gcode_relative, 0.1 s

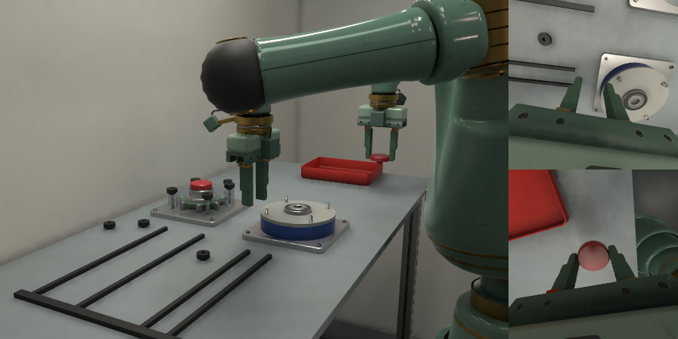R 321 -306 921, 0 0 -100, -100 4 0, 49. L 438 149 917, -1 0 -100, -11 -99 0, 36. Base. Camera 5 981 1195, 45 -86 -24, -89 -46 0

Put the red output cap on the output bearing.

T1 G91 G1 X3.4 Y19.3 Z0.0 A0.0 B-0.2 C0.3 S38.8
T2 G91 G1 X4.8 Y9.7 Z-0.2 A0.1 B-0.2 C3.4 S36.0
